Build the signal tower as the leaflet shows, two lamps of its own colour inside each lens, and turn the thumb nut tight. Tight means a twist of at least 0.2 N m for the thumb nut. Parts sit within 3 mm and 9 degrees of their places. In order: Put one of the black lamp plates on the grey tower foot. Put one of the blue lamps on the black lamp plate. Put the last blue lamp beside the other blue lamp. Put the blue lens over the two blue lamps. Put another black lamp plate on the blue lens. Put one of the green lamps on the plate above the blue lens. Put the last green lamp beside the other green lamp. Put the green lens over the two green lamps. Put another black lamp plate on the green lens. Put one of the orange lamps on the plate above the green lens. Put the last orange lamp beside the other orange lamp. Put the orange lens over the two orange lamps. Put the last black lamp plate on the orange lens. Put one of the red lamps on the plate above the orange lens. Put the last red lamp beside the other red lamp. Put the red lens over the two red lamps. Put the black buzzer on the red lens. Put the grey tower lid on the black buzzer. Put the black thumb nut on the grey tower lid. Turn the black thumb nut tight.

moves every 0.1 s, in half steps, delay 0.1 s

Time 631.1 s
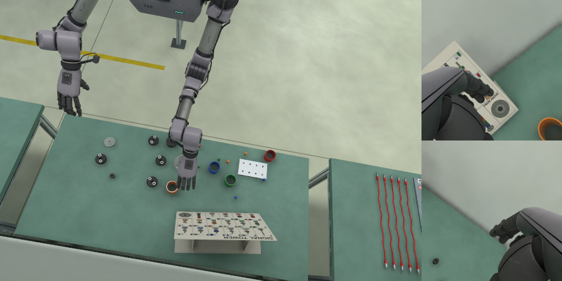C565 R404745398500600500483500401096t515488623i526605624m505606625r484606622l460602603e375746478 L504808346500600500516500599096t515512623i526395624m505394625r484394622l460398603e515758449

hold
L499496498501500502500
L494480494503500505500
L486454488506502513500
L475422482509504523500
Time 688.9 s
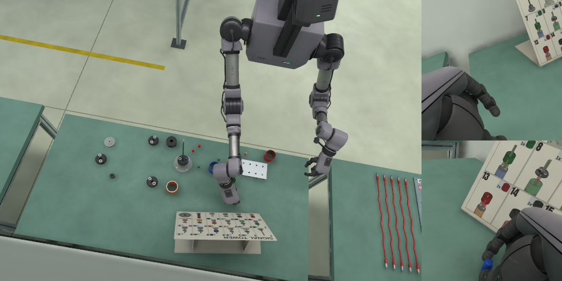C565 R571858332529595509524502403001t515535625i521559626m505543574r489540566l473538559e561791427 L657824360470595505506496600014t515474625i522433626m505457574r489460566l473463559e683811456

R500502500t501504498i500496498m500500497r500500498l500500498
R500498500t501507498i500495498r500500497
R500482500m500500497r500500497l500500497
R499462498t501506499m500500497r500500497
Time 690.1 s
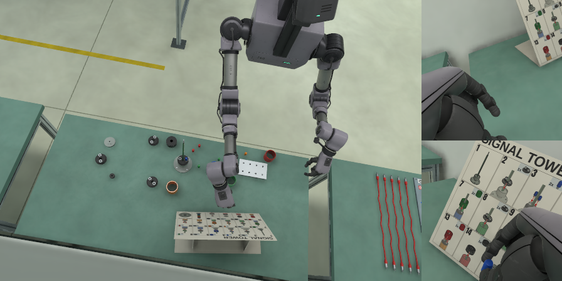C565 R557824319530595508518503402000t514536624i521558626m505543569r488541561l473539555e552779416 L657824360470595505506496600014t515474625i522433626m505457574r489460566l473463559e683811456

R433420463500506500500
R422432475498508501500
R409454497500512500500
R399476515500514500500
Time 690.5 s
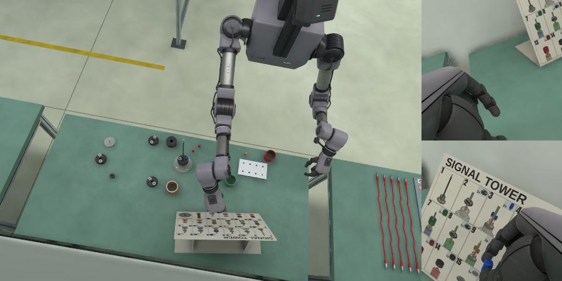C565 R542807312530595506512502401000t514536624i521558626m505543569r488541561l473539555e542770411 L657824360470595505506496600014t515474625i522433626m505457574r489460566l473463559e683811456

R398498529500512500500
R396510537500512500500
R398514541499512498500
R397516542500512500500
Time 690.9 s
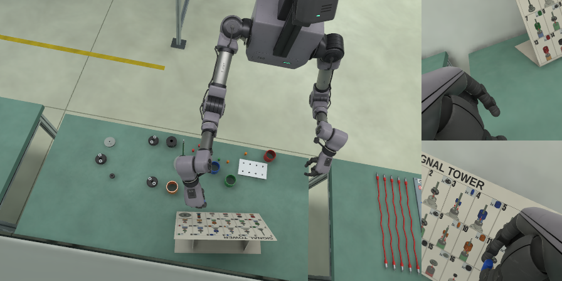C565 R520807318531595503503502400000t514536624i521558626m505543569r488541561l473539555e530775416 L657824360470595505506496600014t515474625i522433626m505457574r489460566l473463559e683811456

R397514542500512500500
R398514541500512500500
R399516542500512500500
R401514541500512500500
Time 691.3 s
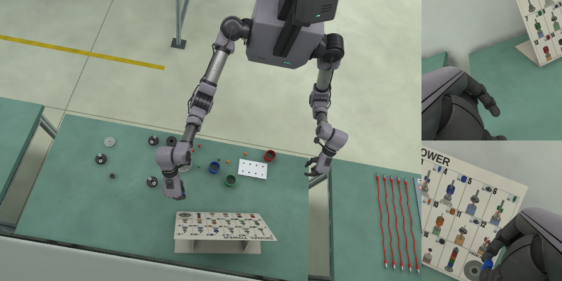C565 R498810327531595500494502400000t514536624i521558626m505543569r488541561l473539555e517778423 L657824360470595505506496600014t515474625i522433626m505457574r489460566l473463559e683811456

R399516545500512500500
R402518547500514500500
R423526563500514500500
R451536581500514500500
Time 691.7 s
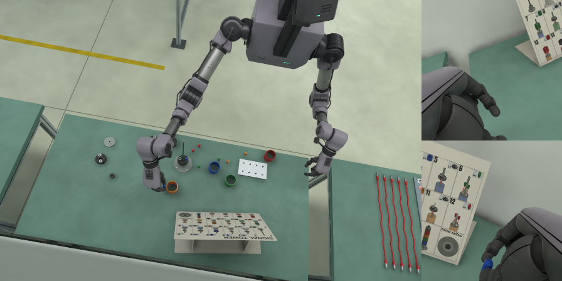C565 R477814337531595497484502401000t514536624i521558626m505543569r488541561l473539555e505780433 L657824360470595505506496600014t515474625i522433626m505457574r489460566l473463559e683811456

R489542593500512500500
R524544593500510500500
R545544590500508500500
R552542590499506498500
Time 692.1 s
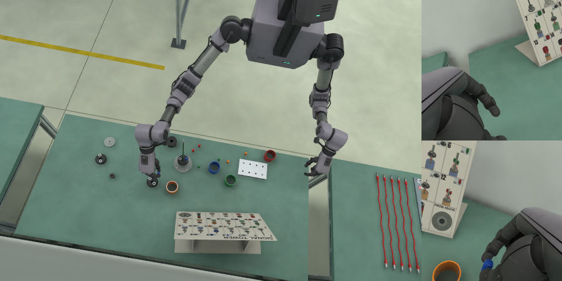C565 R476822356530595494476502403000t514536624i521558626m505543569r488541561l473539555e500793459 L657824360470595506506496600014t515474625i522433626m505457574r489460566l473463559e683811456

R553540587501506497500
R551540584501506497500
R539532565
R526520543500502500500
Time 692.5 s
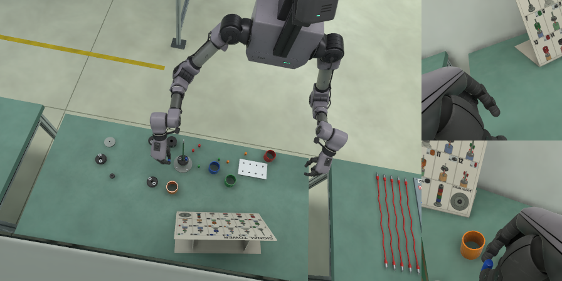C565 R486830373530595493471502404000t514536624i521558626m505543569r488541561l473539555e500798477 L657824360470595506506496600014t515474625i522433626m505457574r489460566l473463559e683811456

R511508519
R503502505
R500500500501500497500
hold
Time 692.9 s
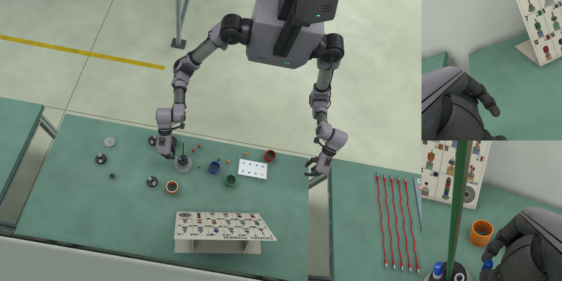C565 R490833378530595492471501404000t514536624i521558626m505543569r488541561l473539555e500798485 L657824360470595505506496600014t515474625i522433626m505457574r489460566l473463559e683811456

hold
R510502501497500499500
R522506501496500500500
R534512503493500500500
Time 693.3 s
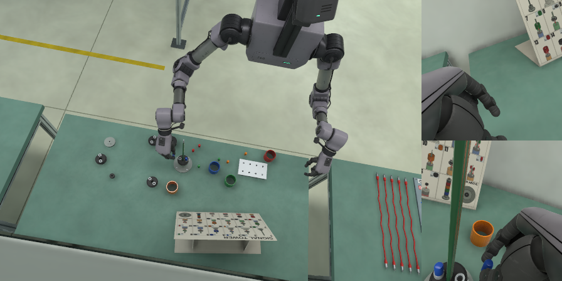C565 R490833378531595492470501404000t514536624i521558626m505543569r488541561l473539555e500799485 L657824360470595505506496600014t515474625i522433626m505457574r489460566l473463559e683811456

R539514502490500499500
R528520504493500500500
R513522502
R504514500
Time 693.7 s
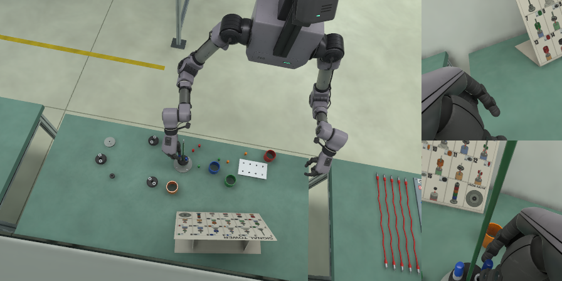C565 R497837379531594487470496405000t514536624i521558626m505543569r488541561l473539555e507803488 L658824360470595505506496600014t515474625i522433626m505457574r489460566l473463559e683811456

hold
R500500500
hold
hold
R500506500
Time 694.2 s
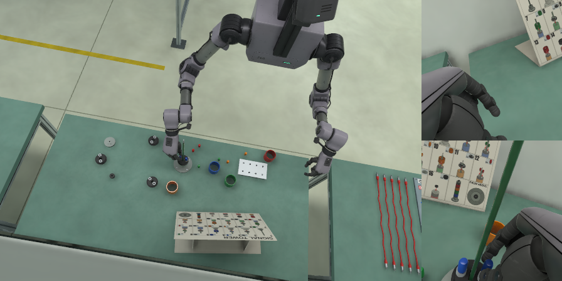C565 R498838379531594486470496405000t514536624i521558626m505543569r488541561l473539555e507803488 L657824360470595505506496600014t515474625i522433626m505457574r489460566l473463559e683811456

R500514500
R500518500
R498516501
hold
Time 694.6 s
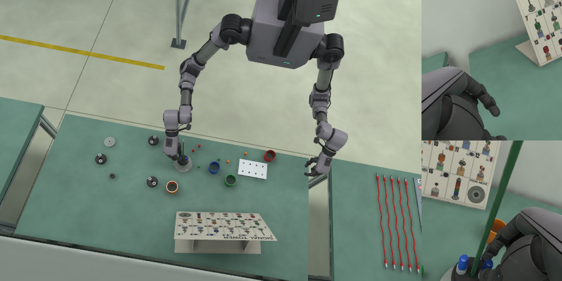C565 R498840379531594486471496405000t514536624i521558626m505543569r488541561l473539555e508804488 L658824360470595505506496600014t515474625i522433626m505457574r489460566l473463559e683811456

R500504500
hold
hold
R500502500t502504499i500496498
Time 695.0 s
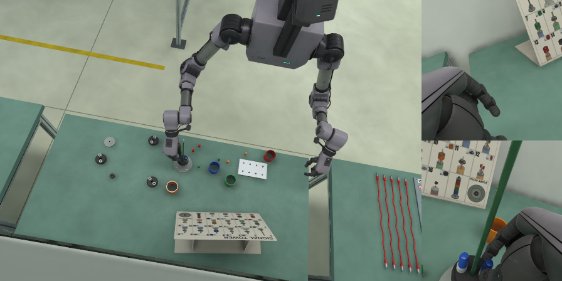C565 R498841379531594486471496405000t514536625i521558626m505543569r488541561l473539555e509804488 L657824360470595505506496600014t515474625i522433626m505457574r489460566l473463559e683811456

Rt501501500i500498500
Rt500499500i500501500
R500500500
Rt500499500i500501500
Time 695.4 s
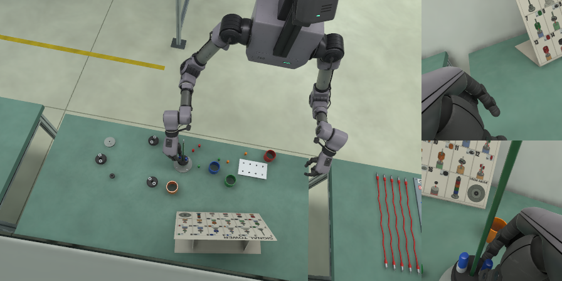C565 R497841379531594486470496405002t515534625i521559626m505543569r488541561l473539555e509804488 L657824360470595505506496600014t515474625i522433626m505457574r489460566l473463559e683811456

R497498499i500501500
R484488500t500497500i500503500
R468476501t500494500i501506500m500500502r500500502l500500501
R445466505t500491500i501508500m500500504r500499503l500499503
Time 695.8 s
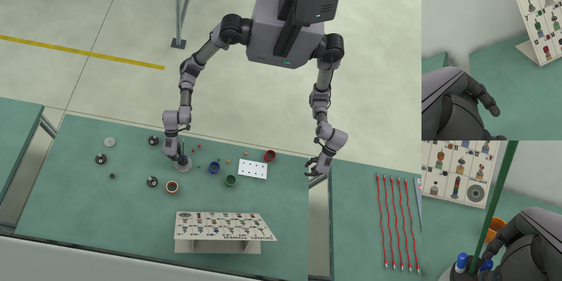C565 R495839379531594487470496405005t515532625i522561626m505543569r488541561l473539555e504802488 L658824360470595505506496600014t515474625i522433626m505457574r489460566l473463559e683811456

R435464516t500490499i501509499m500500504r500499504
R453466545500498500500t500489499i501510499m500500503l500499502
R483472571t500489500i501510500m500500502r500500502l500500501
R512480589501496497500t500489500i501511500l500500501
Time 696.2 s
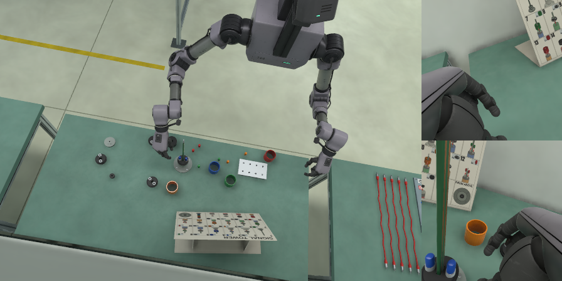C565 R485832385530594487471496404023t515520624i523573625m505543573r489540565l473537558e488786499 L657824360470595505506496600014t515474625i522433626m505457574r489460566l473463559e683811456

R534482587502494496500t500489500i501511500
R568488555502492496500t500489500i501511500
R597496514502490496500i501508500
R610506480502492496500
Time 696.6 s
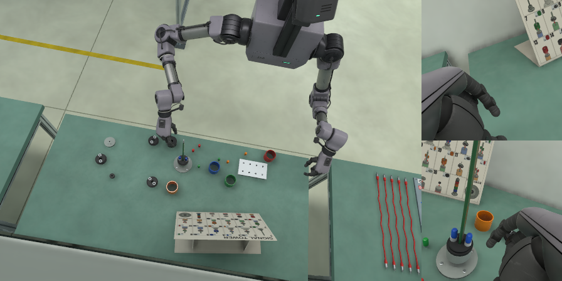C565 R494829400532594489475497403044t515506624i524587626m505543574r489540566l473538559e482776510 L657825360470595506506496600014t515474625i522433626m505457574r489460566l473463559e683811456

R611508463502492496500
R607508456503492498500
R601510455503492498500
R593520446503492498500
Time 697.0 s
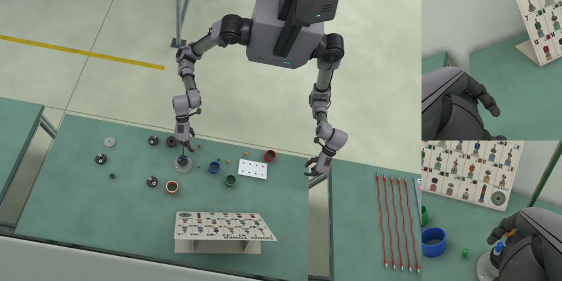C565 R518830393535593493481499402048t515504624i524589626m505543574r489540566l473538559e516807497 L657824360470595505506496600014t515474625i522433626m505457574r489460566l473463559e683811456

R584532435503490498500
R558544423503490498500
R527554421502492499500
R503550435502494499500
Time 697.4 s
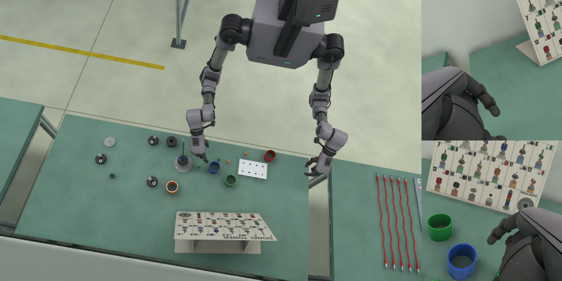C565 R532837380537593497487502401048t515504624i524589626m505543574r489540566l473538559e537814482 L658824360470595505506496600014t515474625i522433626m505457574r489460566l473463559e683811456

R494536455
R492520479
hold
R498502501
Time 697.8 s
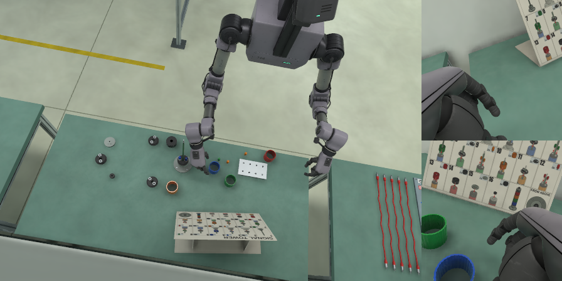C565 R533845370538593499490503401048t515504624i524589626m505543574r489540566l473538559e539813471 L657824360470595505506496600014t515474625i522433626m505457574r489460566l473463559e683811456

hold
hold
R512506500
R524516502
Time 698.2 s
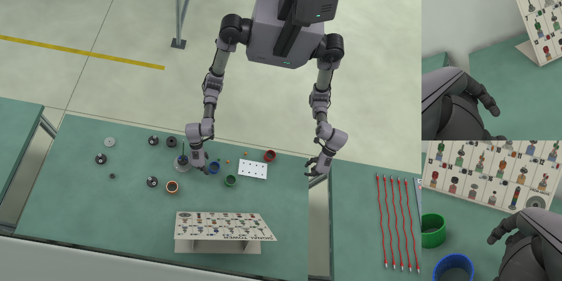C565 R532845370537593499489503401048t515504624i524589626m505543574r489540566l473538559e540813471 L657824360470595505506496600014t515474625i522433626m505457574r489460566l473463559e683811456

R540530501
R548540501
R538542500
R519534500
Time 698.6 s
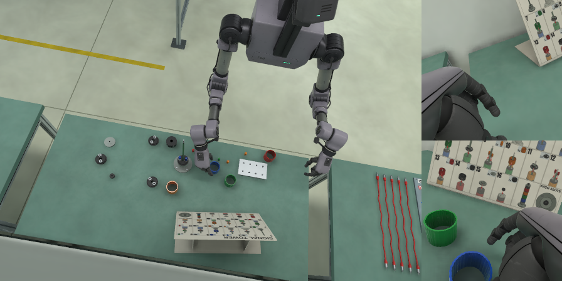C565 R541852370537593499489503401048t515504624i524589626m505543574r489540566l473538559e550814472 L658824360470595505506496600014t515474625i522433626m505457574r489460566l473463559e683811456

R505520501
hold
hold
hold
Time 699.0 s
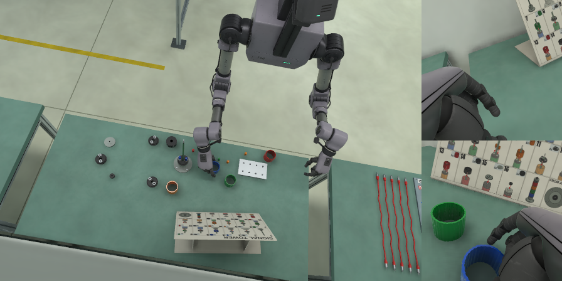C565 R542855370537593499489503401048t515504624i524589626m505543574r489540566l473538559e551814472 L657824360470595505506496600014t515474625i522433626m505457574r489460566l473463559e683811456

Rt501503500i500497500
Rt500504500i499495500
Rt500504500
Rt500504500i500495500
Rt500504500i499495500
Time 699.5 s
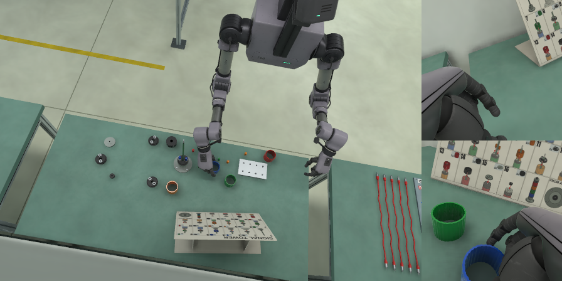C565 R542855370537593499489503401042t515507624i524585626m505543574r489540566l473538559e551814472 L657824360470595505506496600014t515474625i522433626m505457574r489460566l473463559e683811456

Ri499495500
Rt500503500i499495500
Rt500503500i499495500
Rt500501500i500497500
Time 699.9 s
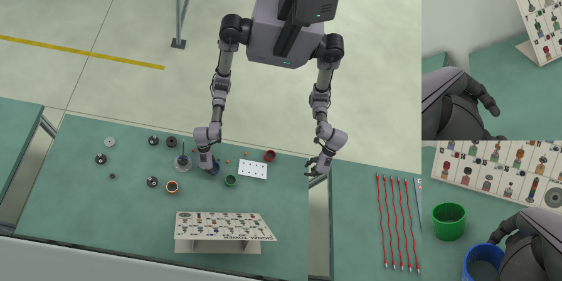C565 R542855370537593499489503401036t515510624i523579626m505543574r489540566l473538559e551814472 L657824360470595505506496600014t515474625i522433626m505457574r489460566l473463559e683811456

Rt501508500i500491499m500500498r500500498l500500499
Rt501515499i499485498m500500497r500500497l500500497
Rt501517498i499484497m500500497r500500497
R500492500t502519498i499483497m500500497r500500497l500500498
R500476500t502519498i499482497m500500497r500500497l500500498
R505452497m500500497r500500497l500500498
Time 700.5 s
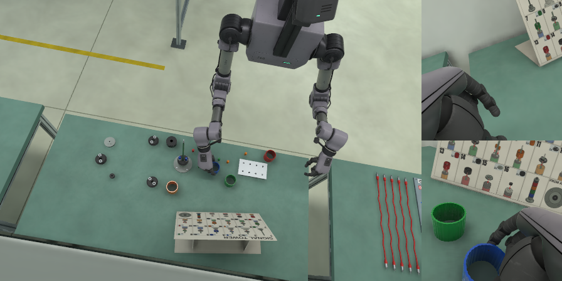C565 R542854370537593499489503401034t514512624i523577626m505543570r489540562l473538556e551814472 L657824360470595505506496600014t515474625i522433626m505457574r489460566l473463559e683811456

R516426495m500500497r500501497l500500498
R524410493
R530400491t504519497m500500497r500501498l500501498
R522400494
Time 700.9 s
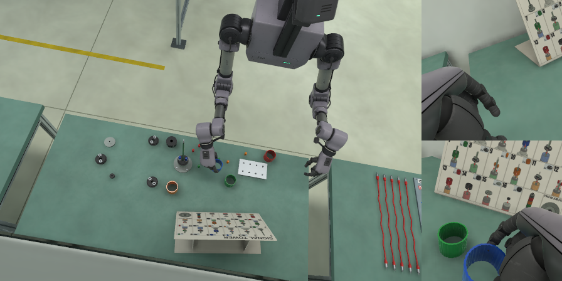C565 R546838369537593498489502401034t513512624i523577626m505543566r488541558l473538554e557813467 L657824360470595505506496600014t515474625i522433626m505457574r489460566l473463559e683811456

R502398499t504519498m500501497r500501498l500501498
R477400505
R460402508
R451404508m500501499r500501499l500501499
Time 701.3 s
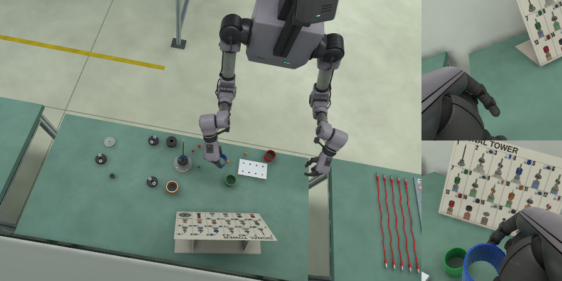C565 R546819369537593498489502401034t514512624i523578626m505544563r488542556l473539552e556811461 L658824360470595505506496600014t515474625i522433626m505457574r489460566l473463559e683811456

R450406510
R450406510
R450408510
R447406509
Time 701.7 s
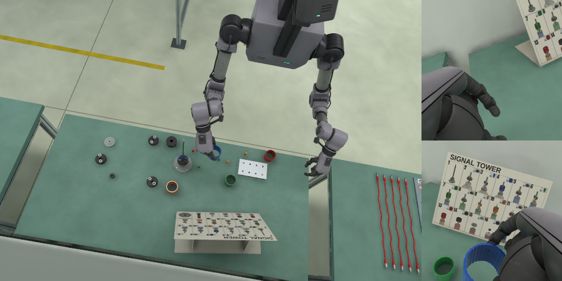C565 R536799371537593498489502401035t514512624i523578626m505545562r488543555l472540551e538808454 L657824360470595505506496600014t515474625i522433626m505457574r489460566l473463559e683811456

R445410510
R438418510
R426430510
R413446511
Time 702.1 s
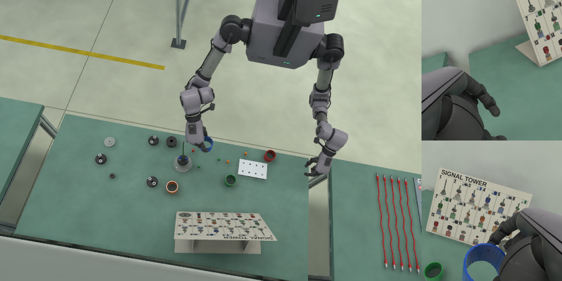C565 R522778374537593498489503401035t514512624i523578626m505545562r488543555l472540551e503793453 L658824360470595505506496600014t515474625i522433626m505457574r489460566l473463559e683811456

R403466510
R397484508
R396496507
R409502504
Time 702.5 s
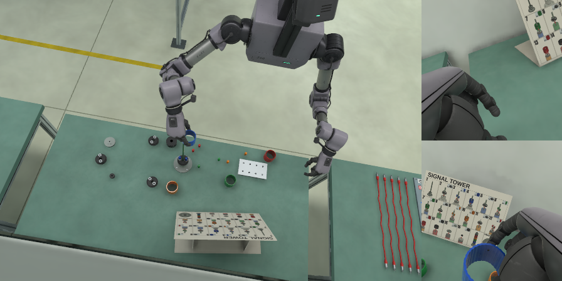C565 R501771376537593499489503401035t514512624i523578626m505545562r488543555l472540551e479774468 L657824360470595505506496600014t515474625i522433626m505457574r489460566l473463559e683811456

R433504501
R458504500
hold
hold
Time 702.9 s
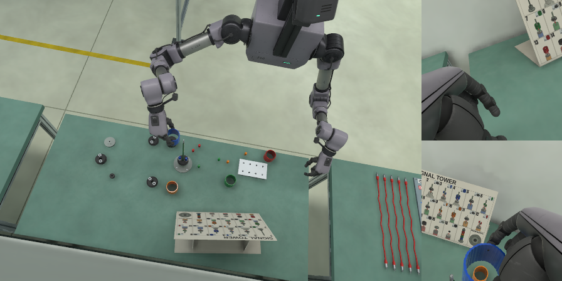C565 R489772376537593499489503401035t514512624i523578626m505545562r488543555l472540551e475767473 L657824360470595505506496600014t515474625i522433626m505457574r489460566l473463559e683811456

R500500500
hold
R508500502
R527500502
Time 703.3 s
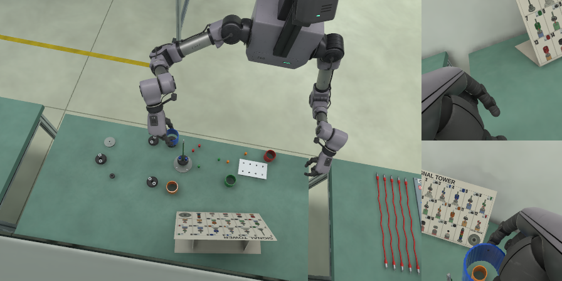C565 R489772376537593498489503401035t514512624i523578626m505545562r488543555l472540551e474767473 L657824360470595505506496600014t515474625i522433626m505457574r489460566l473463559e683811456

R544508504
R559520504503500501500
R554542505
R531572500
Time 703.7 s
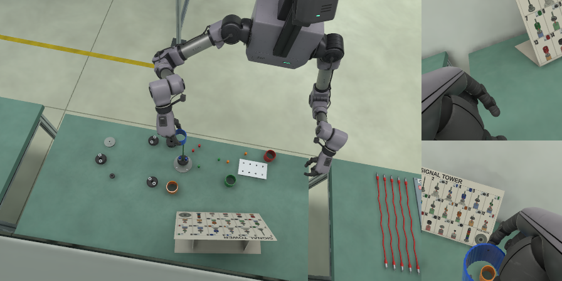C565 R500777377537593499489504401035t514512624i523578626m505545562r488543555l472540551e479775472 L657824360470595505506496600014t515474625i522433626m505457574r489460566l473463559e683811456

R507594500
R501604502
R500610500
R500608500
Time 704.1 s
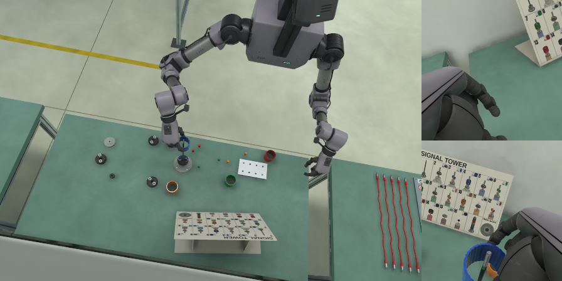C565 R501795377537593500489504401035t514512624i523578626m505545562r488543555l472540551e485783476 L657824360470595505506496600014t515474625i522433626m505457574r489460566l473463559e683811456

R500612500
R500610500
R500606500
R500596500500500500500
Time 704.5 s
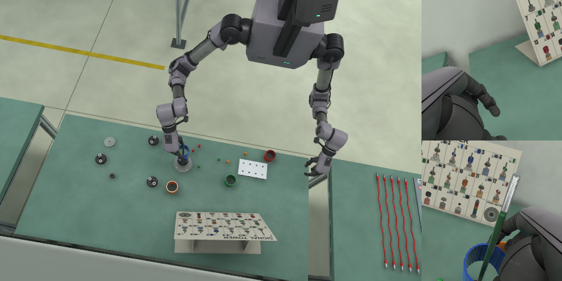C565 R501822377537593500489504401035t514512624i523578626m505545562r488543555l472540551e497796480 L658824360470595505506496600014t515474625i522433626m505457574r489460566l473463559e683811456

R500582500
R500568500
R500554500
R500536500
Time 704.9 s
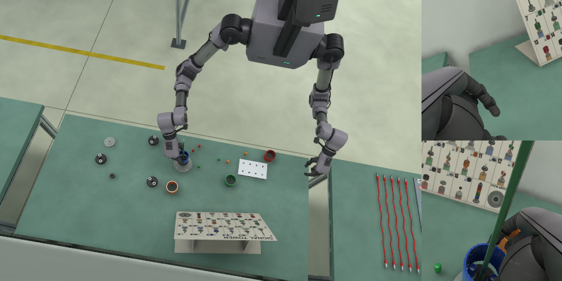C565 R501837377538593500490504401035t514512624i523578626m505545562r488543555l472540551e504801480 L658824360470595505506496600014t515474625i522433626m505457574r489460566l473463559e683811456

R500520500
R500508500
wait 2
Rt503515498i499485497
R500500500t501506500i500494499
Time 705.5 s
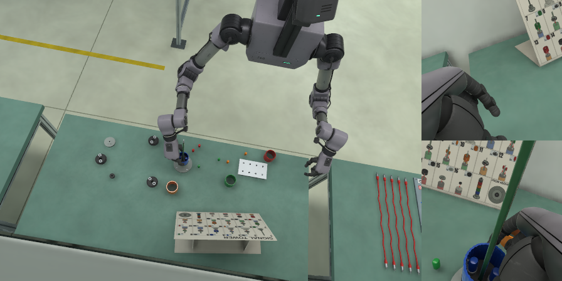C565 R501840377537593500490504401035t515511624i523577626m505545562r488543555l472540551e505802480 L657824360470595505506496600014t515474625i522433626m505457574r489460566l473463559e683811456

Rt500499500i500501500
hold
Ri500501500
R500496500t500499500
R493484500t500498500i500502500
R481472500t500494500i501508500m500499503r500499503l500499502
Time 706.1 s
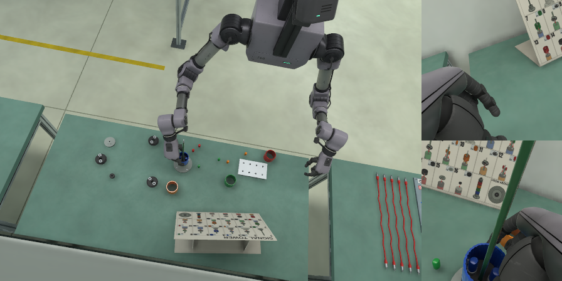C565 R500838377537593500489504401039t514509624i523580626m505545562r488543555l472540551e505802480 L658824360470595505506496600014t515474625i522433626m505457574r489460566l473463559e683811456

R458468500t500492500i501510500m500499506r500499505l500499504
R438474498500502500500t501495500r500499505l500498506
R423488488500512500500t500499500i500503500m500500506r500499505l500499505
R418504480500522500500t500501500m500500505r500499505l500499504
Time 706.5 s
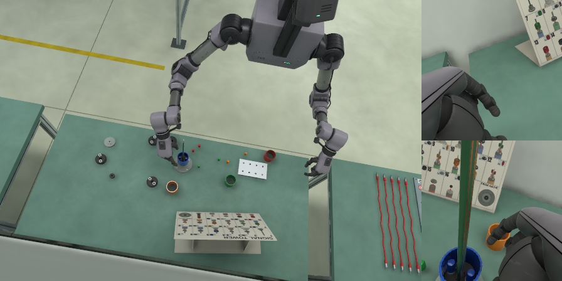C565 R488833376537593499486504401049t515502624i524590626m505544569r488542561l473538557e496795479 L657824360470595505506496600014t515474625i522433626m505457574r489460566l473463559e683811456

R427518472500532500500m500499505r500499504
R437524470498536501500r500499503
R442528470498536501500l500500501
R444528469498536501500
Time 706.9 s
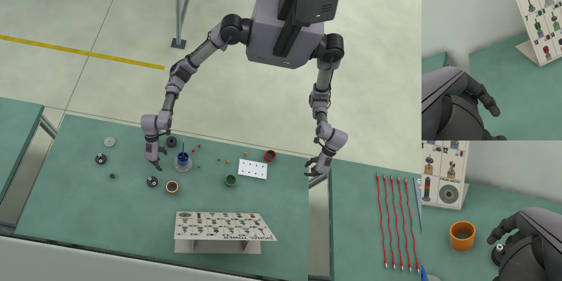C565 R473838370536593489463504407048t515503624i524590626m505543574r489540566l473537559e497795473 L658824360470595505506496600014t515474625i522433626m505457574r489460566l473463559e683811456

R443528467499538503500
R443528467499538503500
R444528466499538503500
R448526468499534503500
